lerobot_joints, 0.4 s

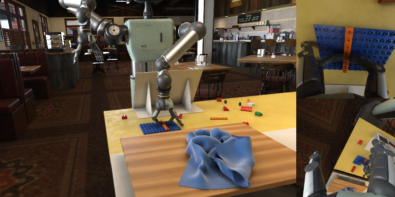R joints 26 131 -9 143 -70 38 17, 279 -403 349, 0 0 -100, -49 87 0, 126, tips 0 -75 145, 23 74 147, 0 74 147, -23 74 147. L joints 93 -5 -128 76 -52 11 -96, 520 -43 13, 1 -1 -100, 0 -100 1, 9, tips 0 17 129, 23 -91 139, 0 -10 131, -23 -94 136. Torso joints 729. Base. Camera 1552 -350 450, -94 21 -26, 22 97 -3
{"right_j1.pos": 26.3, "right_j2.pos": 130.8, "right_j3.pos": -8.9, "right_j4.pos": 142.5, "right_j5.pos": -70.4, "right_j6.pos": 38.4, "right_j7.pos": 16.9, "right_grip.pos": 100, "right_thumb_x.pos": 0.0, "right_thumb_y.pos": -75.3, "right_thumb_z.pos": 145.1, "right_index_x.pos": 23.0, "right_index_y.pos": 73.6, "right_index_z.pos": 146.7, "right_middle_x.pos": 0.0, "right_middle_y.pos": 73.6, "right_middle_z.pos": 146.7, "right_ring_x.pos": -23.0, "right_ring_y.pos": 73.6, "right_ring_z.pos": 146.7, "left_j1.pos": 92.7, "left_j2.pos": -5.3, "left_j3.pos": -127.7, "left_j4.pos": 76.0, "left_j5.pos": -52.5, "left_j6.pos": 10.7, "left_j7.pos": -96.0, "left_grip.pos": 7, "left_thumb_x.pos": 0.0, "left_thumb_y.pos": 16.6, "left_thumb_z.pos": 129.0, "left_index_x.pos": 23.0, "left_index_y.pos": -90.6, "left_index_z.pos": 139.0, "left_middle_x.pos": 0.0, "left_middle_y.pos": -10.4, "left_middle_z.pos": 130.5, "left_ring_x.pos": -23.0, "left_ring_y.pos": -93.5, "left_ring_z.pos": 135.8, "t1.pos": 729.5, "forward.pos": 0.0, "left.pos": 0.0, "turn_left.pos": 0.0}

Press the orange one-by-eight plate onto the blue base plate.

{"right_j1.pos": 26.2, "right_j2.pos": 130.8, "right_j3.pos": -8.8, "right_j4.pos": 142.4, "right_j5.pos": -70.4, "right_j6.pos": 38.4, "right_j7.pos": 16.9, "right_grip.pos": 100, "right_thumb_x.pos": 0.0, "right_thumb_y.pos": -75.3, "right_thumb_z.pos": 145.1, "right_index_x.pos": 23.0, "right_index_y.pos": 73.6, "right_index_z.pos": 146.8, "right_middle_x.pos": 0.0, "right_middle_y.pos": 73.6, "right_middle_z.pos": 146.8, "right_ring_x.pos": -23.0, "right_ring_y.pos": 73.6, "right_ring_z.pos": 146.8, "left_j1.pos": 92.2, "left_j2.pos": -5.5, "left_j3.pos": -128.0, "left_j4.pos": 75.5, "left_j5.pos": -52.2, "left_j6.pos": 10.6, "left_j7.pos": -96.2, "left_grip.pos": 0, "left_thumb_x.pos": 0.0, "left_thumb_y.pos": 10.8, "left_thumb_z.pos": 125.9, "left_index_x.pos": 23.0, "left_index_y.pos": -92.5, "left_index_z.pos": 137.6, "left_middle_x.pos": 0.0, "left_middle_y.pos": -1.4, "left_middle_z.pos": 125.6, "left_ring_x.pos": -23.0, "left_ring_y.pos": -93.6, "left_ring_z.pos": 135.7, "t1.pos": 729.3, "forward.pos": 0.1, "left.pos": -0.2, "turn_left.pos": 0.0}
